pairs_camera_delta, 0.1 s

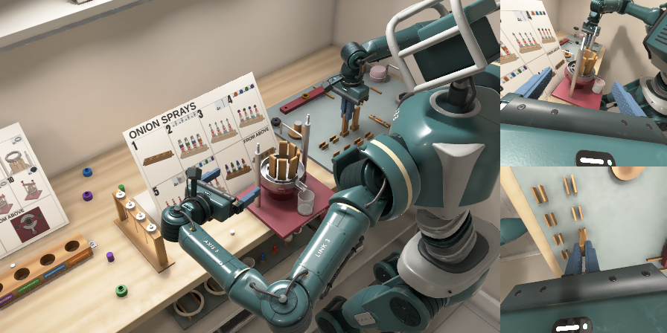R 299 -160 1611, 3 74 67, -64 -50 58, 7. L -35 39 1236, 58 -39 72, 81 37 -45, 109. Base. Camera 1057, -3 -74 -67

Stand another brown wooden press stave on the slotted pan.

R: position x=+0 y=-4 z=-4 rotation rx=+0.1 ry=+0.0 rz=+0.0 grip=-2 | L: position x=+0 y=+0 z=+0
